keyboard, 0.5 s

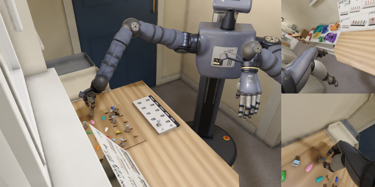R -289 793 965, 0 100 0, -74 0 67, 13, tips 15 27 125, 15 67 125, 6 43 74, -10 40 66, -22 39 60. L 389 597 720, 0 100 0, 18 0 98, 96, tips 15 12 123, 21 -106 124, 4 -106 125, -13 -107 122, -28 -104 102. Base. Camera 873, -1 59 81, 100 2 0

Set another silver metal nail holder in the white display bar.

R> a3 f22 e2 x5 thumb 0 2 0 index 1 -3 0 middle 0 0 1 ring 0 1 0
